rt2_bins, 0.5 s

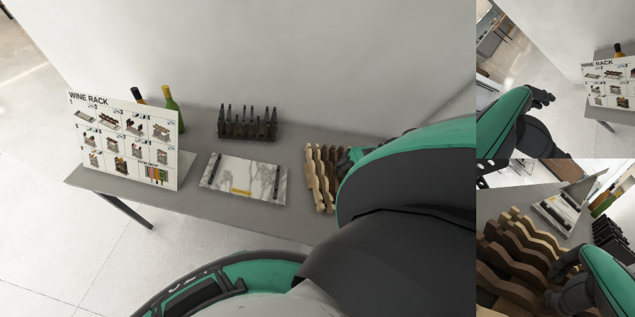R 215 -576 52, 6 11 -99, 52 84 13, 19, tips 15 30 124, 24 64 125, 7 64 125, -10 40 66, -21 39 60. L 484 355 517, 0 0 -100, -100 0 0, 96, tips 15 12 123, 21 -106 124, 4 -106 125, -13 -107 122, -28 -104 102. Base. Head -27 50. Camera 93 -35 603, 53 -29 -80, -45 -89 3

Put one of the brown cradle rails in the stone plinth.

0 128 128 117 128 128 128 208 128 129 128 128 127 128 128 128 128 128 128 128 128 128 128 128 128 128 128 128 128 0 128 128 128 128 128 128 128 128 128 128 128 128 128 128 128 128 128 128 128 128
